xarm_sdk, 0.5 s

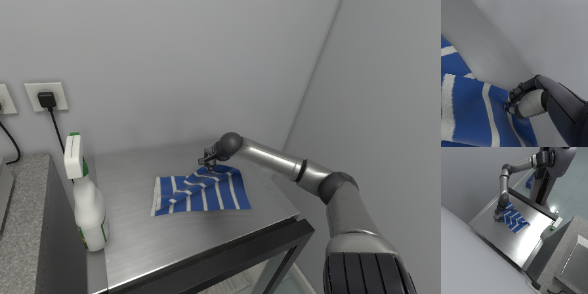R 419 -552 892, 1 0 -100, 64 -77 1, 4, tips 13 29 104, 17 47 105, 4 45 105, -11 40 102. Camera 262 38 1433, 17 -79 -58, -94 -31 15
arm.set_servo_cartesian([419.1, -552.3, 892.4, 179.6, -0.3, 39.6])
arm.set_gripper_position(46)
arm.move_thumb(12.8, 29.3, 103.9)
arm.move_index(17.5, 47.1, 104.9)
arm.move_middle(3.6, 45.4, 104.8)
arm.move_ring(-10.7, 39.6, 102.4)

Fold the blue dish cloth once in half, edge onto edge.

arm.set_servo_cartesian([415.6, -548.7, 889.0, 179.9, -0.1, 39.6])
arm.set_gripper_position(0)
arm.move_thumb(12.7, 36.5, 104.8)
arm.move_index(17.5, 38.8, 104.9)
arm.move_middle(3.6, 38.8, 105.6)
arm.move_ring(-10.5, 39.0, 102.1)
